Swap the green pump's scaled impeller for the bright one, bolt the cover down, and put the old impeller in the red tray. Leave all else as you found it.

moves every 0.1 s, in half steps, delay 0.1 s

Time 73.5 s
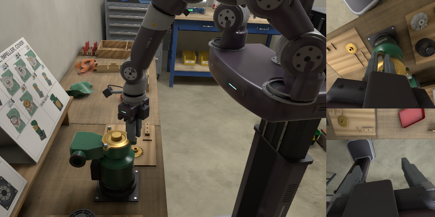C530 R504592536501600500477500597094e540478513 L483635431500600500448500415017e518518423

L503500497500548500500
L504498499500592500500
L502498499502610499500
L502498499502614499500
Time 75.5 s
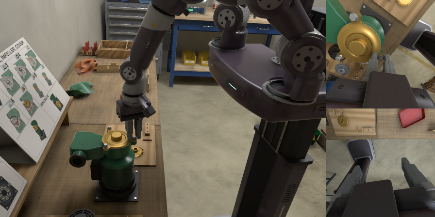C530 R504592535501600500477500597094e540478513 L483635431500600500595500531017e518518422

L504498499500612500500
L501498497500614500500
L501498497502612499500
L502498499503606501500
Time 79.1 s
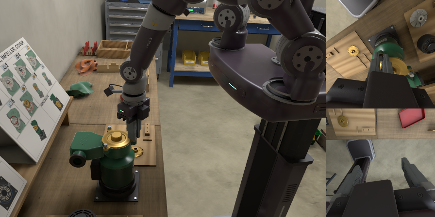C530 R504592536501600500477500597094e540478513 L483634431500600500447500415009e518518422

L501500497501498502500
hold
L501500497500500500500
hold
hold
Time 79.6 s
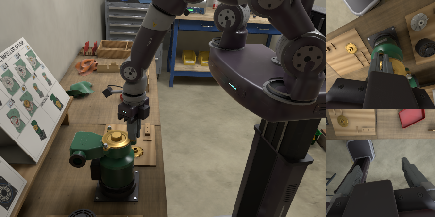C530 R504592536501600500477500597094e540478513 L483634431500600500448500414009e518518422

L501500497500500500514
L501500497500500500508
L504498499500508500500
L504498499500550500500
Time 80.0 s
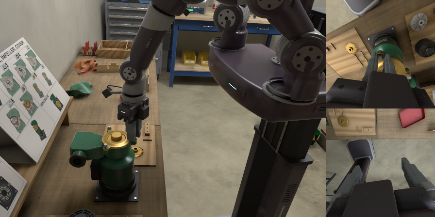C530 R504592535501600500477500597094e540478513 L483635430500600500446500416017e518518422

L504498499501592502500
L504498499501608502500
L502498499500614500500
L502498499502614499500
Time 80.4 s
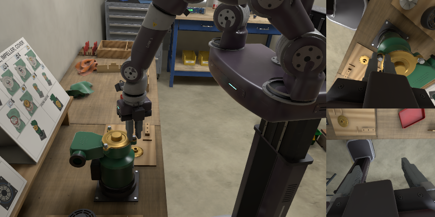C530 R504591536501600500477500597094e540478513 L483634431500600500403500478017e518518423

L501498497502614499500
L503498497500614500500
L504498499500614500500
L502498499502614499500
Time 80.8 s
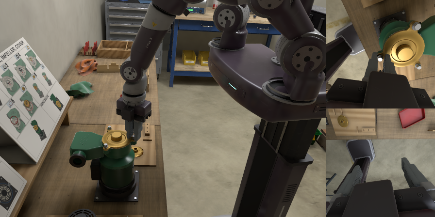C530 R504592535501600500477500597094e540478513 L483634431500600500421500561017e518518423

L502500499502612499500
L501500497500614500500
L501498497500614500500
L504498499500614500500
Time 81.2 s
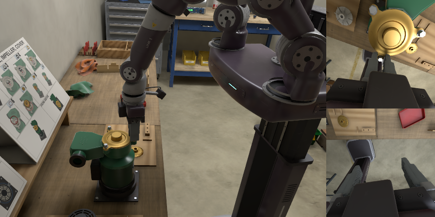C530 R504592536501600500477500597094e540478513 L483635431500600500495500600017e518518422

L504498499503614501500
L504498499502614499500
L501498497500612500500
L502498499501614502500
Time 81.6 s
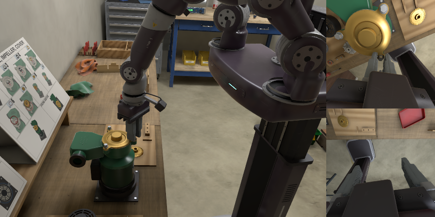C530 R504592536501600500477500597094e540478513 L483634431500600500565500576017e518518422

L502498499500614500500
L504500499500614500500
L504500499500612500500
L503498497501612502500
